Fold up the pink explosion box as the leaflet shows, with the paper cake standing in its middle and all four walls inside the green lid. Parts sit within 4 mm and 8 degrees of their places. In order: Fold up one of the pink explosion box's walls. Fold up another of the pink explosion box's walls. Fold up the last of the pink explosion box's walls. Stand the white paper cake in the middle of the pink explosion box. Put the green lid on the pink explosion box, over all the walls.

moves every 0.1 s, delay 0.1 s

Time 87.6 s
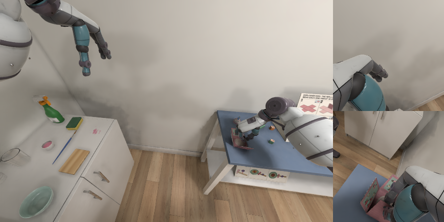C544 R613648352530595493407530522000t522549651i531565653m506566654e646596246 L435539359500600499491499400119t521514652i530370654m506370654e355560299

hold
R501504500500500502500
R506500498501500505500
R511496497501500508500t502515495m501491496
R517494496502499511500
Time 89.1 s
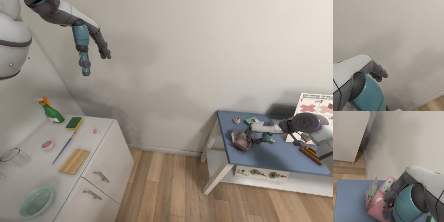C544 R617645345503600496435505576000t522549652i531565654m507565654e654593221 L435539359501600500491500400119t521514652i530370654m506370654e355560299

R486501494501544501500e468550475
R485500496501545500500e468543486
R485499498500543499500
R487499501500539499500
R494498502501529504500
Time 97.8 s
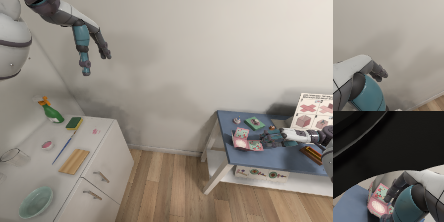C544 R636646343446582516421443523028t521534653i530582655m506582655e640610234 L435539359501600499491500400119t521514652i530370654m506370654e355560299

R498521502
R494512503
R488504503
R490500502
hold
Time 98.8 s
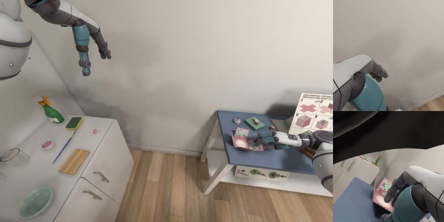C544 R632654344445582517422442524026t522535653i530581655m506581655e637614235 L435539359500600499491499400119t521514652i530370654m506370654e355560298

Rt500504500i500496500m500495500
Rt500504500i500496500m500495500
Rt500504500i500495500m500495500
Rt500504500i500496500m500495500
Rt500504500i500495500m500495500
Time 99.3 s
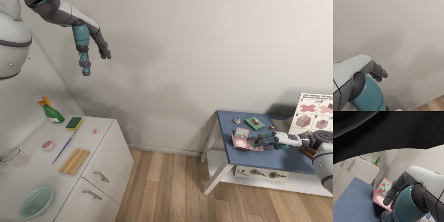C544 R632654344445582517422442524011t522541653i530573654m506572654e637614235 L435539359501600499491499400119t521514652i530370654m506370654e355560298

Rt499504500i500495500m500495500
Rt499504500i500495500m500495500
Rt500501500i500499500m500499500
R500500500t501509497i500495498m500497498
Rt502518493i499490495m501495496
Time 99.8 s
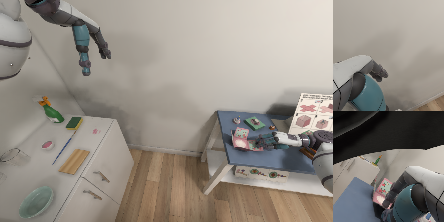C544 R632653344445582517422442524003t521544654i530568655m505567655e637614235 L435539359501600499491499400119t521514652i530370654m506370654e355560298

Rt503523491i499486494m501492496
R498498501t502520492m501492496
R494493502t502519493i500486494m501491496
R489489503498500494500
R485488504495500484500m500492496e514486488
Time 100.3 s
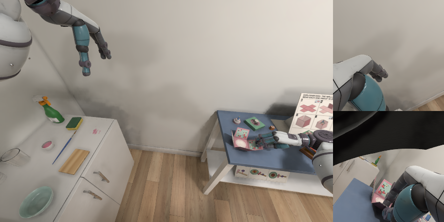C544 R631652345445582517422442523000t522549652i530567654m506567654e637614235 L435539359501600499491499400119t521514652i530370654m506370654e355560298

R482488506493500476500
R481490506492500472500
R479493506491501471500
R479496507491501471500
R479499507492500473500
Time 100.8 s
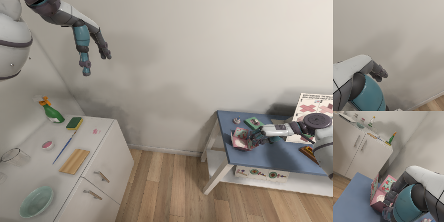C544 R624648347482598505406482529000t522549652i531566654m506566654e645604232 L435539359500600499491499400119t521514652i530370654m506370654e355560299

R480501506493500476500
R481504506494500481500
R482506506495500485500
R485508505497500490500
R487509504498500493500
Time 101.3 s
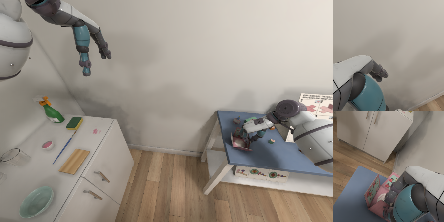C544 R616647349523597493407524528000t522550652i531566654m506566654e646599241 L435539359500600499491499400119t521514652i530370654m506370654e355560299

R490509503
R493509502499500499500
R496507501
R500504500500500502500
R505500498501500505500t502515494i498486494m501491495
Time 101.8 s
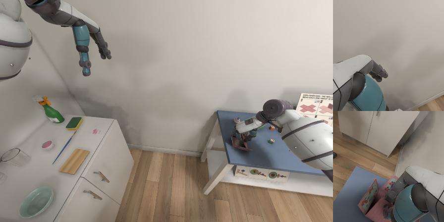C544 R611650351530595491409531528000t522551651i531567654m505567654e644601245 L435539359501600499491499400119t521514652i530370654m506370654e355560298

R511496496502500507500
R516494495503499510500
R519493494504500513500
R522494493505500518500
R524496493507500524500
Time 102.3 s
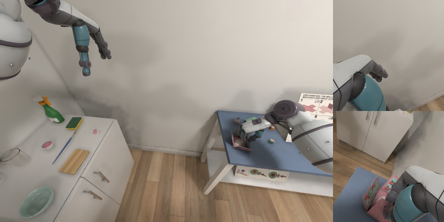C544 R615648349517598495406518529000t521551651i528567654m506566654e646600239 L435539359501600499491500400119t521514652i530370654m506370654e355560298

R525499493509500530500
R525503493510500534500
R519505494509500528500
R510504497
R503502500501500504500
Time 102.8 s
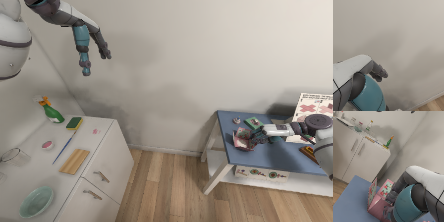C544 R624647347469594509410467528000t521550651i528567654m506566653e644606231 L435539359501600500491500400119t521514652i530370654m506370654e354560298

R500501501
hold
Rt502509497i501491497m500495498
R501501500t500502500i500498500m500499500
Rt500499500i500501500m500501500
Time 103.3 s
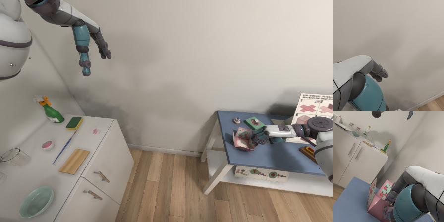C544 R625647347466593510411464527000t522550651i529567654m506566653e643607231 L435539359501600499491500400119t521514652i530370654m506370654e355560298

hold
Rt500499499i500501499m500501499
Rm500501500
Rt500496500i499504500m500504500
Rt500489501i500511500m500511500
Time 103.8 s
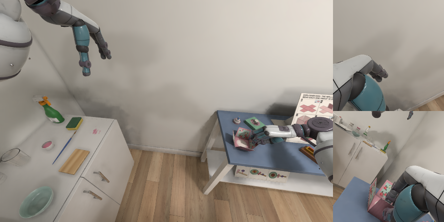C544 R625647346466593510411464527000t521548651i529569654m506568653e643607231 L435539359501600499491499400119t521514652i530370654m506370654e355560298

Rt500486502i501513501m500513501
Rt500490502i501509501
hold
hold
Rm500501500
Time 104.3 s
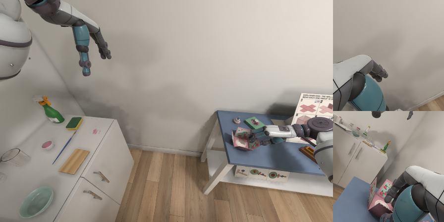C544 R625647346465593510411464527027t521534653i529582655m506581654e643607231 L435539359501600499491499400119t521514652i530370654m506370654e355560298

hold
R500499500i501500500
R501498500
R502496500
R503491499
R504484498
R507476497
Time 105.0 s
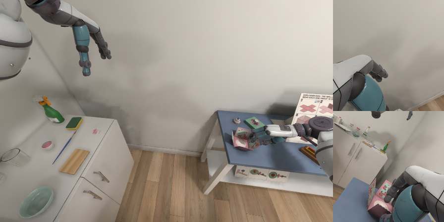C544 R625645346465593510411464527028t521534653i530582655m506582654e644606231 L435539359501600499491499400119t521514652i530370654m506370654e355560298

R507470504499504499500
R502466523497514498500
R496471539494523496500
R493484541493529495500
R493495538493532495500
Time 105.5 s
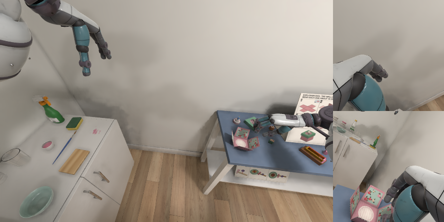C544 R627631354471595511416469544028t521534653i530582655m506582654e647601233 L435539359500600499491500400119t521514652i530370654m506370654e354560299

R493500535493533495500
R494498536494533494500
R494499536494533494500
R493500536493533494500
R493500537493533494500
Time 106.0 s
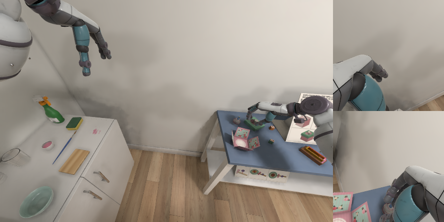C544 R625630374487599508453486587028t521534653i530582655m506582654e647599237 L435539359500600499491499400119t521514652i530370654m506370654e355560299

R493500540494531494500
R492504545495526494500
R493505542497520495500
R496503526
R499501508500503498500
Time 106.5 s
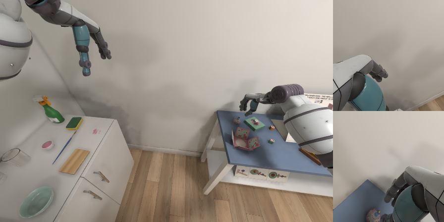C544 R622631394498600500500500600028t521534653i530582655m506582654e638601257 L435539359500600499491499400119t521514652i530370654m506370654e355560298

hold
hold
hold
R498516500
R496530498
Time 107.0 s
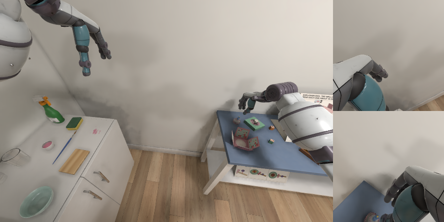C544 R622631396500600500502500600028t521534653i530582655m506582654e637601260 L435539359500600500491500400119t521514652i530370654m506370654e354560299

R497537498
R500531499
R500525500
R499519500
R500510500
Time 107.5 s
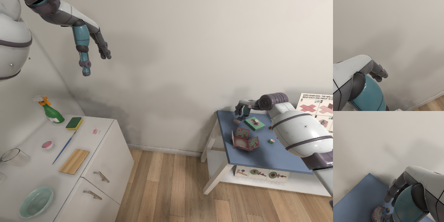C544 R621646395500600500502500600028t521534653i530582655m506582654e634606257 L435539359500600499491500400119t521514652i530370654m506370654e354560298

hold
R500500500
R500500500
hold
hold
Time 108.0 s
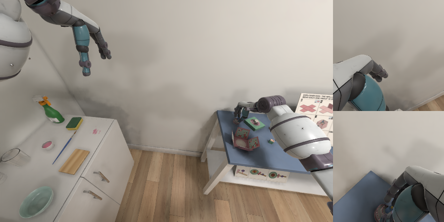C544 R621649395500600500502500600028t521534653i530582655m506582654e634607257 L435539359501600499491499400119t521514652i530370654m506370654e355560298

R500499500
R500498500
hold
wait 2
Rt500502500i500498500m500498500
Rt500506500i500494500m500495500
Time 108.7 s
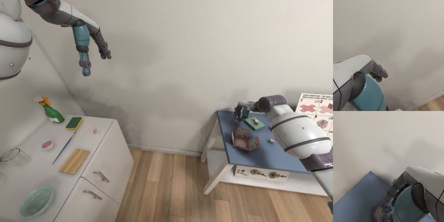C544 R621648395500600500502500600028t521534653i530582655m506582654e634607257 L435539359501600499491499400119t521514652i530370654m506370654e355560298

Rm500495500
Rt500505500i500494500m500495500
Rt500505500i500494500m500495500
Rt500505500i500494500m500495500
Rt500505500i500494500m500495500
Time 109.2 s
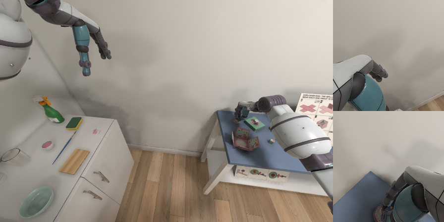C544 R621648395500600500502500600012t522542653i530573655m506575655e634607257 L435539359501600499491499400119t521514652i530370654m506370654e355560298

Rt500505500i500494500m500495500
Rt500505500i500494500m500495500
Rt500503500m500495500
Rt500503499i499497499m500499499
Rt500507497i499496498m500499498
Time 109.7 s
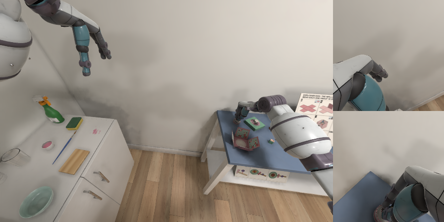C544 R621648395500600500502500600001t522546654i530566656m506569655e634607257 L435539359501600499491499400119t521514652i530370654m506370654e355560298

Rt501510496i499495497m500498498
hold
Ri500494498m501496499
R500496500
R500491499
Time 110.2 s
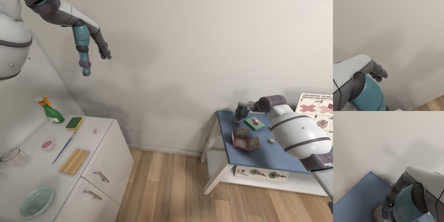C544 R621648395500600500502500600000t522548653i530565654m506570655e634607257 L435539359501600499491499400119t521514652i530370654m506370654e355560298

R500483498
R499477497
R498468494
R498464491
R499475493
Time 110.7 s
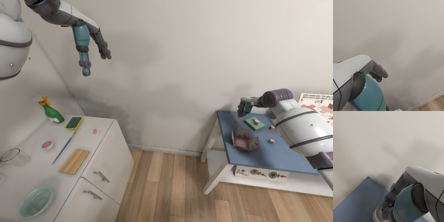C544 R621636393500600500502500600000t522548653i530564654m506570655e636604256 L435539359501600499491499400119t521514652i530370654m506370654e355560298

hold
hold
hold
Ri500496499m500495498
R500499500
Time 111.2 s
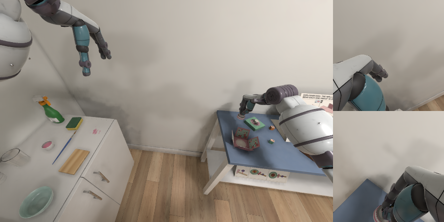C544 R620632392500600500502500600000t522548653i530564654m506570655e638602256 L435539359501600499491499400119t521514652i530370654m506370654e355560298

R497494489
R493486470502501499500
R489484455502500498500
R487490450502500498500e522491456
R487496449
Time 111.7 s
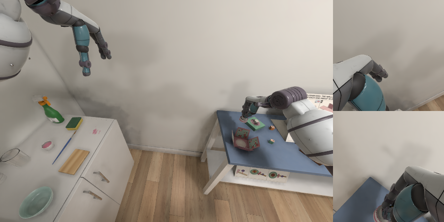C544 R617627379502600502503497600000t522548653i530564655m506569655e643601246 L435539359501600499491499400119t521514652i530370654m506370654e355560298

R487501449500500500500
R487509451
R488521455
R492529467
R496532484
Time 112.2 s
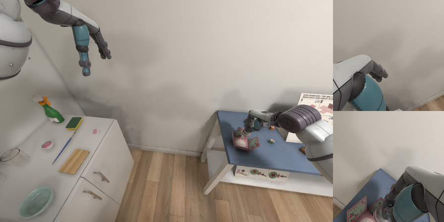C544 R611632355503600504503496600000t522548653i530564655m506569655e652596223 L435539359501600499491499400119t521514652i530370654m506370654e355560298

R499531497
R500528501
R500520501
hold
hold
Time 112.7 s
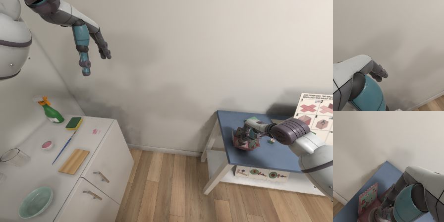C544 R611645352502600503503497600000t522548653i530564655m506569655e650600217 L435539359501600499491499400119t521514652i530370654m506370654e355560298

hold
hold
R500501500t500508498m501495497
hold
R500501500
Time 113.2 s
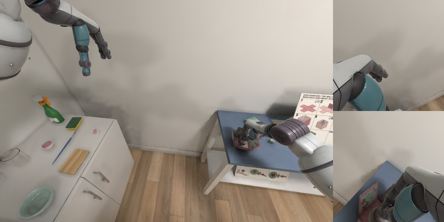C544 R611645352503600503503497600000t522548653i530564655m506569654e650600217 L435539359501600499491499400119t521514652i530370654m506370654e355560298

R500501500
hold
hold
R499504499
R498508498
R498509498
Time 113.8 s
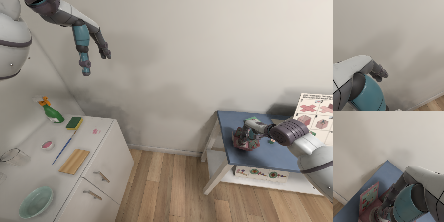C544 R610647352503600503503497600000t522548653i530564655m506570654e649600217 L435539359501600499491499400119t521514652i530370654m506370654e355560298

R499506500
R500503500
R500503500
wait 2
Rt500504499i500499499m500497499
Rt500501500i500501500m500500501
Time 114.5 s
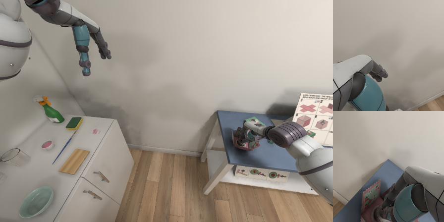C544 R610648352503600503503497600000t522548653i530564654m506570654e649601217 L435539359501600499491499400119t521514652i530370654m506370654e355560299

Rt500499500m500501500
Ri500501500
Rt500499499i500501500m500501499
Rt500499500i500502500m500502500
Rt500495500i500506500m500506500
Rt500490500i500513499m500510500
Rt500488500i499520500m500513500
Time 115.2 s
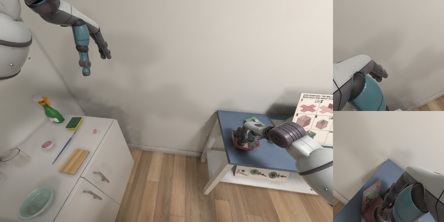C544 R610649352503600503503497600004t522545653i530566654m506573654e649602216 L435539359501600499491499400119t521514652i530370654m506370654e355560298

Rt500488500m500511500
Rm500506500
Rt500497500i500502500m500501500
hold
hold
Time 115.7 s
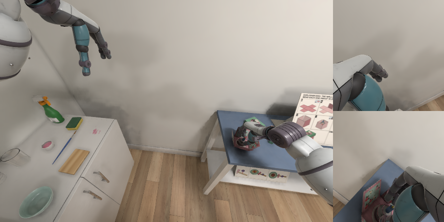C544 R610649352503600503503497600035t522531653i530586654m506586654e649602216 L435539359501600499491499400119t521514652i530370654m506370654e355560298

R500495500
R500487500
R500475500
R500465500
R509462508500502500500
R523468521499507500500
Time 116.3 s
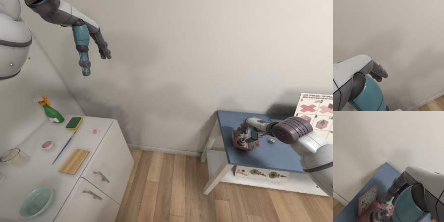C544 R610639352503600503503497600034t522531653i530586654m506586654e651598218 L435539359500600499491499400119t521514652i530370654m506370654e355560298

R534479532499513501500
R540491538499517501500
R541498540499520501500
R541500540500521501500
R541500539500522501500
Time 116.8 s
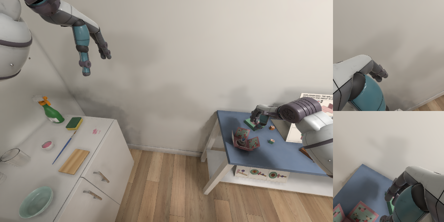C544 R627630367501600501526499596034t522531653i530586654m506586654e648599232 L435539359500600499491499400119t521514652i530370654m506370654e355560298

R541501539500522500500
R540508538500518500500
R537521535500512499500
R527523526500507499500
R513514512
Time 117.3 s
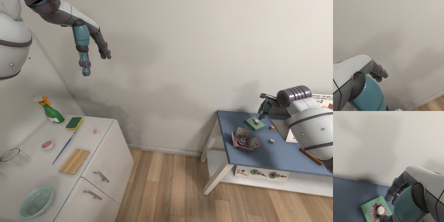C544 R647633387499600499556501583034t522531653i530586654m506586654e639603253 L435539359500600499491499400119t521514652i530370654m506370654e355560298

hold
hold
hold
hold
R497514501
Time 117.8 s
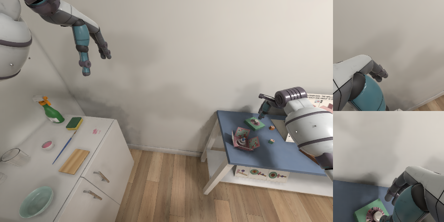C544 R651636390499600500558500581034t522531653i530586654m506586654e637604256 L435539359501600500491500400119t521514652i530370654m506370654e355560299

R495525501
R495529500e496508496
R499521500
R501516499
R500512500
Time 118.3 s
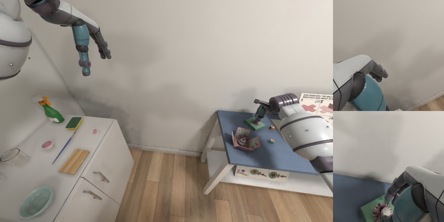C544 R649646390500600500558500581034t522531653i530586654m506586654e636607254 L435539359501600499491499400119t521514652i530370654m506370654e355560298

R500506500
hold
hold
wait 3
R500499500
hold
